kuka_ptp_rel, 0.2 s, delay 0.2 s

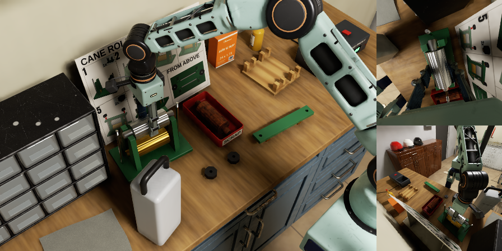R joints 2 54 31 75 -29 59 -46, 610 171 962, 0 0 -100, 98 -18 0, 48. Torso joints 430. Base. Camera -9 615 1876, 45 -44 -77, -68 -73 1

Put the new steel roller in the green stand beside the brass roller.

PTP_REL {A1 -0.17, A2 0.36, A3 -0.18, A4 0.06, A5 -0.13, A6 -0.44, A7 0.15}
GRIP(38.8)
